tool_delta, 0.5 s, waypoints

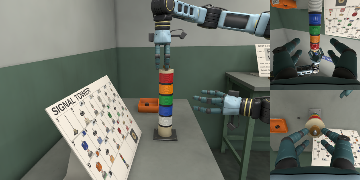R 106 98 763, 0 100 0, -9 0 -100, 32, tips 18 -24 131, 19 24 131, -19 24 131, -19 -24 131. L 241 219 676, -81 0 58, -58 0 -81, 76, tips 19 46 131, 19 -46 131, -19 -46 131, -19 46 131. Base. Camera 407, 0 25 97, 100 2 0

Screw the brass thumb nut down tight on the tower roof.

R514518500500500348500t500500500i500500500m500500500r500500500 L500500500500500500501t500501500i500500500m500500500r500500500 B500500500
